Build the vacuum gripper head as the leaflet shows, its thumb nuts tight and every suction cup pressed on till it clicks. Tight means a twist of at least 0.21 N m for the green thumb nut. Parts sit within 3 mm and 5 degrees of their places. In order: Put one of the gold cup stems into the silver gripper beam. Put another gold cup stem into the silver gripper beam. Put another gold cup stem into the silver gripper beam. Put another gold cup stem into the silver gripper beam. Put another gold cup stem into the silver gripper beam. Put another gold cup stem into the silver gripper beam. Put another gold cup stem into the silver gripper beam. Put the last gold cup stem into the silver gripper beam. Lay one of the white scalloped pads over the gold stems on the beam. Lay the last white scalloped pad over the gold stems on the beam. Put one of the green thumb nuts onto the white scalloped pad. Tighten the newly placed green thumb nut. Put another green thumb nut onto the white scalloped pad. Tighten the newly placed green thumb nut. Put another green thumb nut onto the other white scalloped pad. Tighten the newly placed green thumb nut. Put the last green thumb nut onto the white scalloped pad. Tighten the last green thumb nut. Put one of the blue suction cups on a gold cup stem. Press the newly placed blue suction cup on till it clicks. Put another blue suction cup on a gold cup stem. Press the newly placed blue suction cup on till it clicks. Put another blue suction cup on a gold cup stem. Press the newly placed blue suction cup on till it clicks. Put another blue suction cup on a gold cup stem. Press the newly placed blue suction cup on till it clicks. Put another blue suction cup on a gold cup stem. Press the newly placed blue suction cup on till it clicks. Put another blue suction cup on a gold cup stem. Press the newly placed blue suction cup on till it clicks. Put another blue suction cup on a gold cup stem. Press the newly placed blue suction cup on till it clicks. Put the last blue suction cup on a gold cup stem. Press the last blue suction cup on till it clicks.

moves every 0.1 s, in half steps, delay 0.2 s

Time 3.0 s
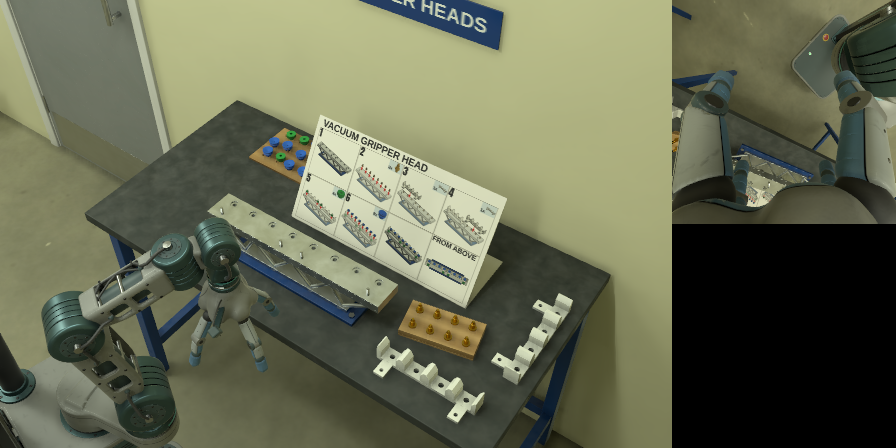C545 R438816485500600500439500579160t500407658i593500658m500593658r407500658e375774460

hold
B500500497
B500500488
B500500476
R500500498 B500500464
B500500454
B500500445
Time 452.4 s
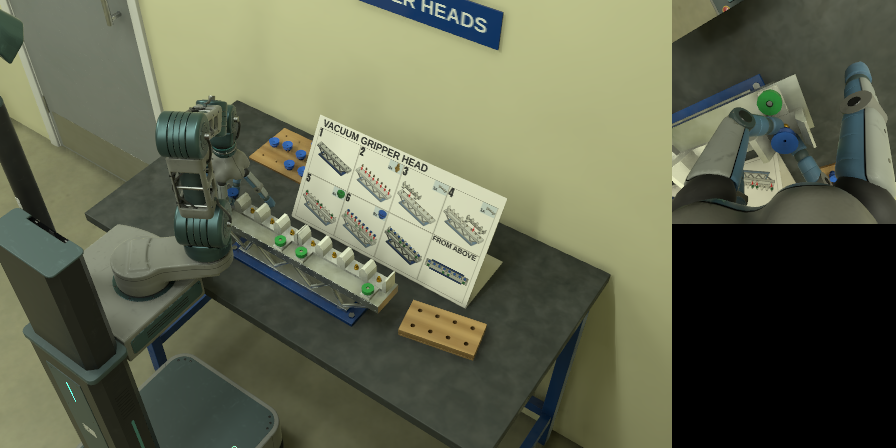C545 R420859629500600500526500597011t500486653i605500653m500516654r395500653e412756568

R500504500
R500504500
hold
hold
hold
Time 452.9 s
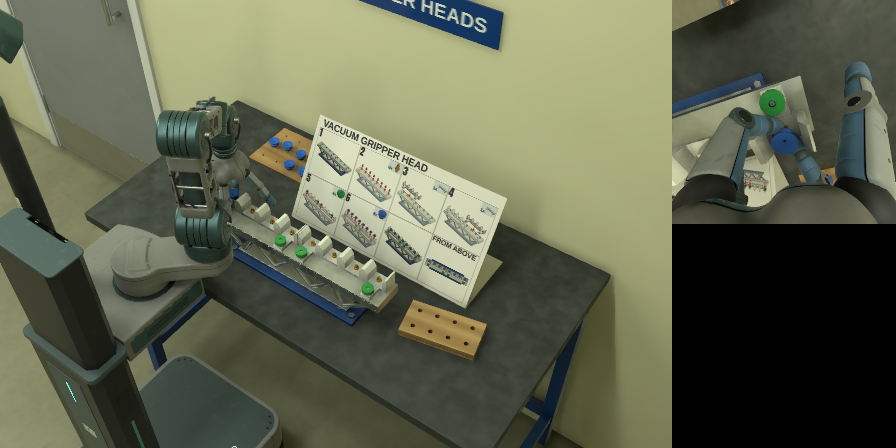C545 R420860629500600500519500598010t500486653i605500653m500516653r395500653e412756568

hold
hold
R500504500
hold
R500504500m500476484
hold
R500502500
Rt500514493m500478487
R500500500t500511494m500481489
Rt500510495m500484491
Rt500508496m500486492
Rt500507497m500487494
Rt500506497m500489494
Rm500490495
Rt500505497
Rt500505498m500491496
Rm500492496
hold
hold
R500500502t500503499m500496498
Rt500500499m500499500
Rt500498500m500502500
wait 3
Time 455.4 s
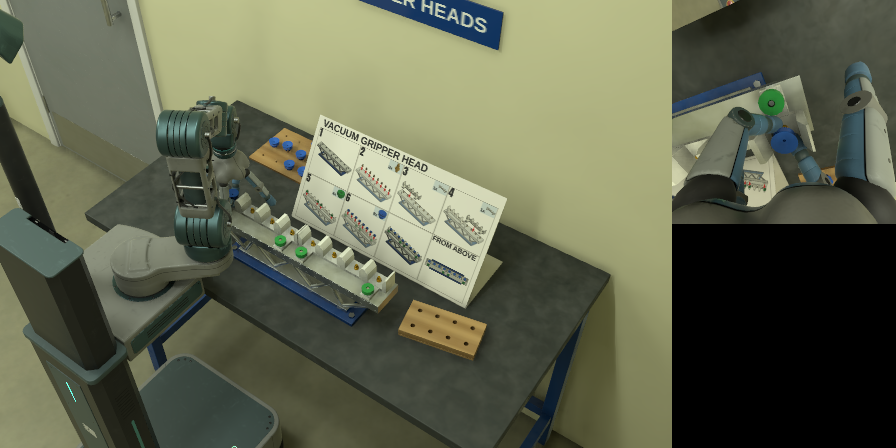C545 R420860629500600500519500598015t500484654i605500653m500518654r395500653e412756569

R500498500
R500496500
R500494502t500497500m500503500
R502494502t500497500
R502492502t500497500
R500490500500502500500t500499500
R500490498500504500500
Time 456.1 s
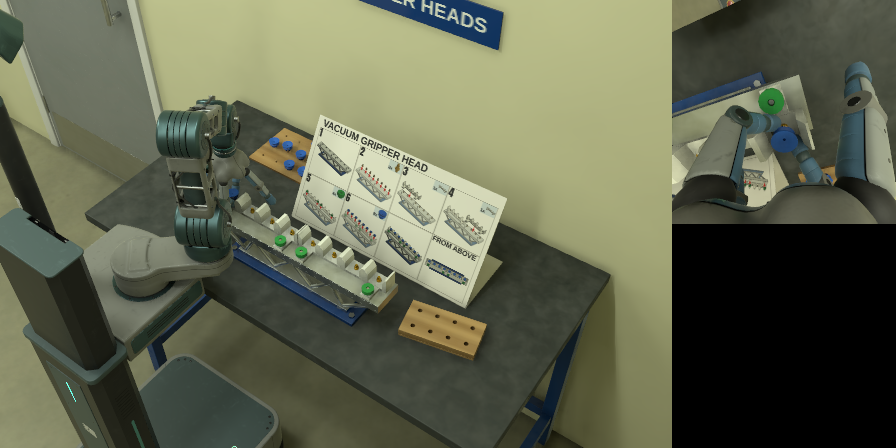C545 R420859629500600500519500598021t500481655i605500653m500521654r395500653e412756568

R500492500500506500500t500499500i503500498r497500498
R500494500t500498501i504500497m500500501r496500497
Rt500497501i507500495m500501501r493500495
Rt500496502i511500492m500503502r489500492
Rt500496502i512500491m500504502r488500491
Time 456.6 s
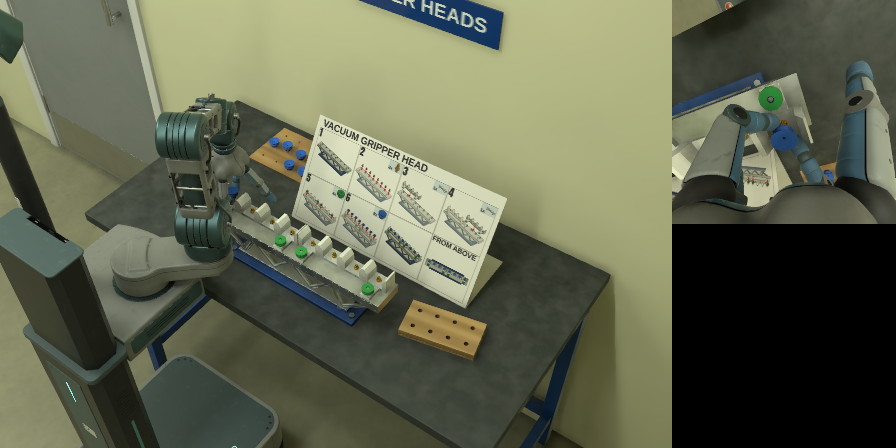C545 R420857629500600500522500598024t500479655i607500651m500522654r393500651e412756567

Rt500496501i511500492m500504502r489500492
Ri507500494r493500494
Ri504500496m500502501r495500496
Rt500499501
Ri502500498
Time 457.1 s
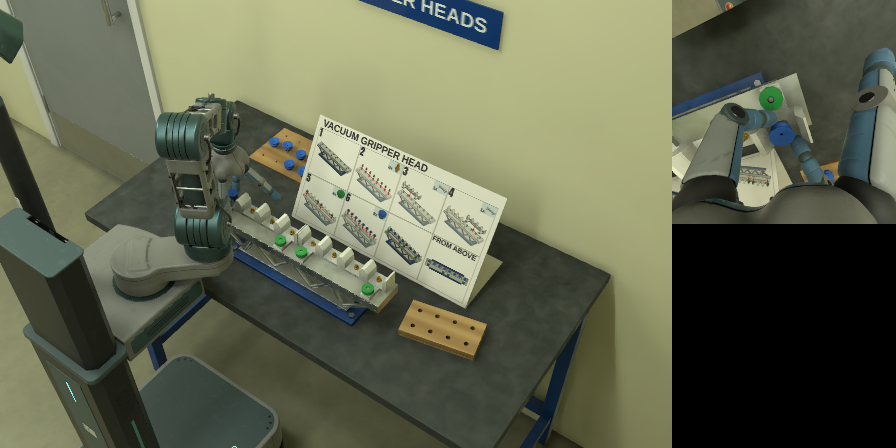C545 R420857629500600500522500598033t500473657i621500641m500526657r379500641e412756567

Ri501500499m500501500
hold
hold
hold
R498498498
hold
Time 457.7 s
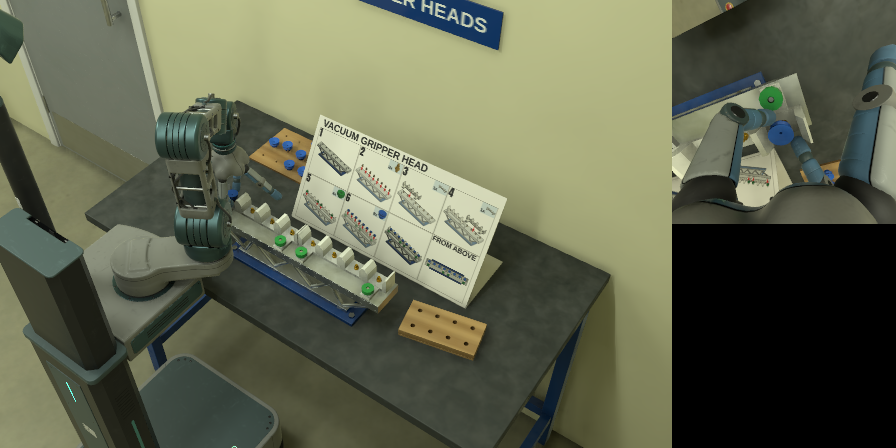C545 R420857629500600500522500598036t500472658i624500638m500527657r377500639e412756567

R498498498
R498498498
R499498496
hold
hold
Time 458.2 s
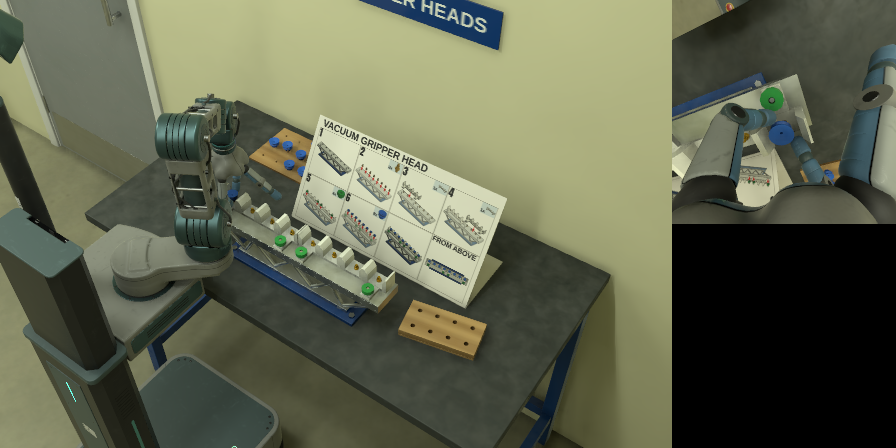C545 R420856629500600500522500598035t500473658i624500638m500527657r376500639e412756566

Rt500499500
hold
hold
R500498500
Rt500498500
R500496500
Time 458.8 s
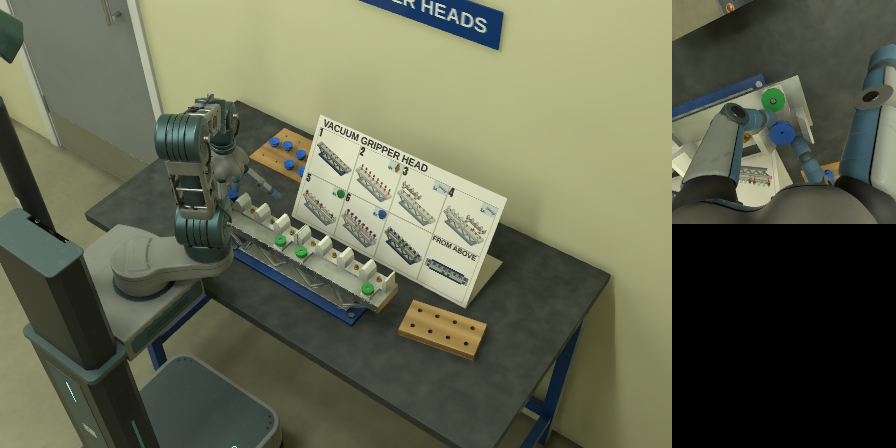C545 R420856628500600500522500598035t500473657i624500638m500527657r376500639e412756566

Rt500500499m500499500
R500498500t500504499i499500501m500495498r501500500
R498500498t500508498i495500505m500489496r504500503
R499500496t500503501i500500499m500498501r499500499
Rt500501500i501500499m500497500r499500499
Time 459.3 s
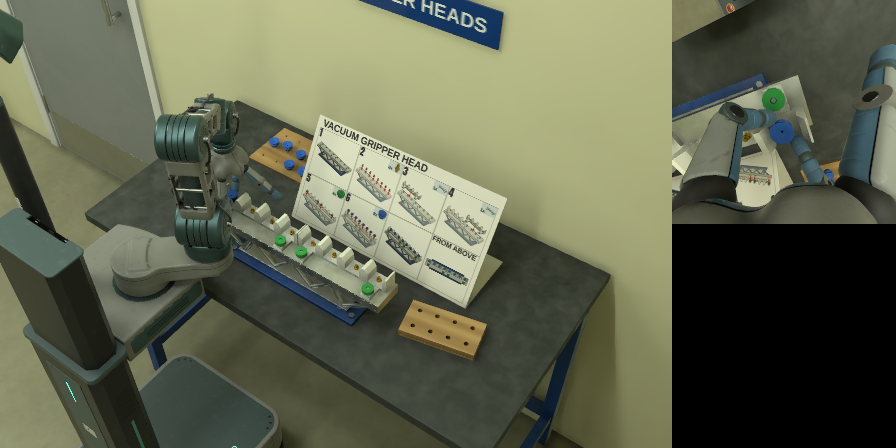C545 R420855628500600500522500598032t500474656i623500639m500525657r377500639e412756565

Rt500505497i499500501m500491496r503500503
Rt500510494i494500505m500483491r507500506
Rm500483491
Rt500510496i493500505m500483492r507500505
Ri493500505r507500505
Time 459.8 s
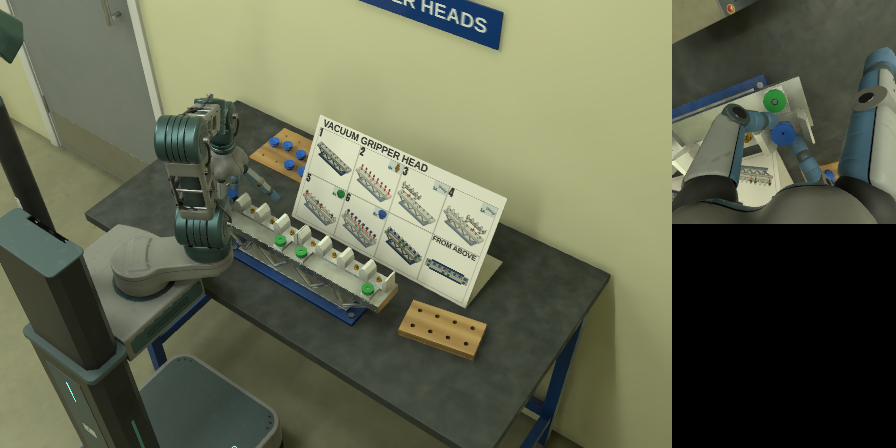C545 R419856628500600500522500598024t500478655i620500642m500520655r381500643e412756564

Ri493500505r507500505
Ri493500505r507500505
Ri493500505r507500505
Ri493500504r507500504
Ri494500504r506500503
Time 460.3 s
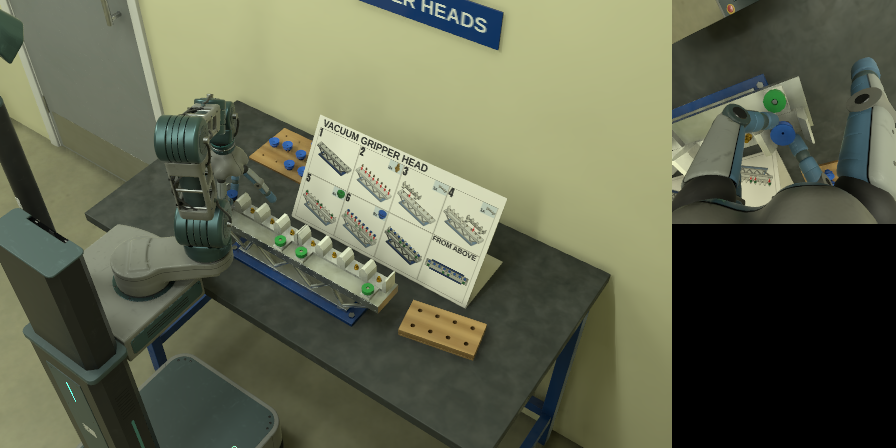C545 R419856628500600500522500598023t500477656i611500649m500520656r390500649e412756565

hold
Ri496500502r505500502
Ri499500500r505500502
R500498500t500516492i501500499m500475485r503500502
R500498502t500519490i499500500m500472482r502500501
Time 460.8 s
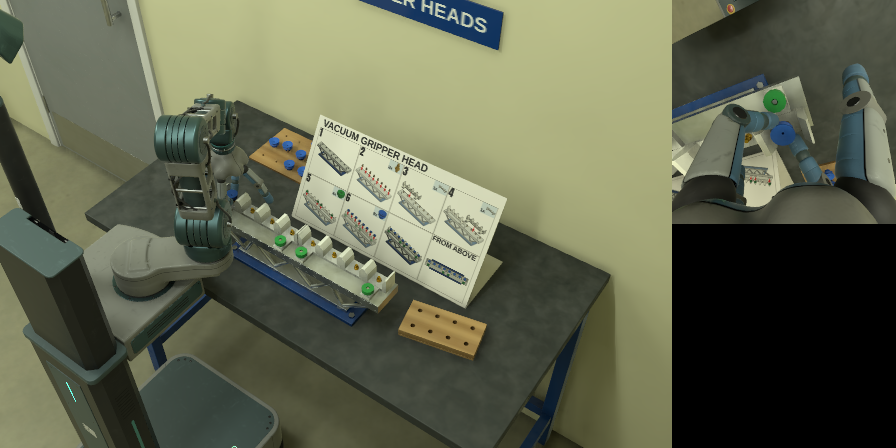C545 R419856628500600500522500598023t500477656i602500654m500520656r399500654e412756565

R501498504i497500501m500471482
R501498506t500519490i496500502
R501500506i496500502
R501502506
R503502505
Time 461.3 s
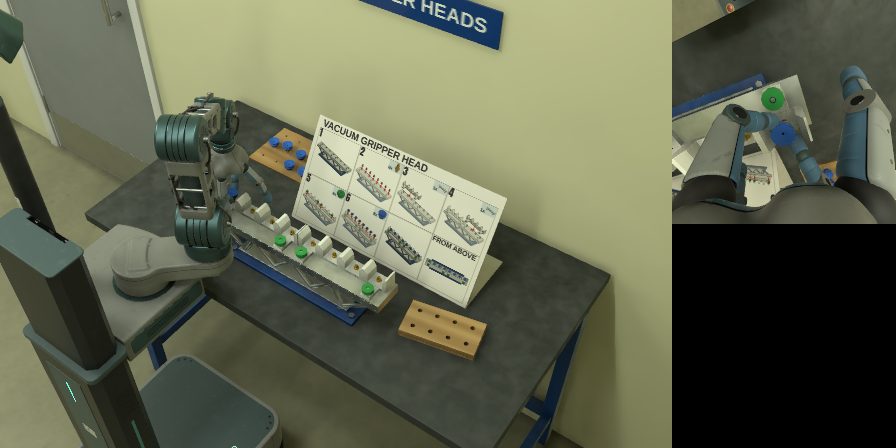C545 R420855629500600500522500598022t500478655i599500655m500519655r402500656e412756565

hold
R500500500
hold
hold
hold
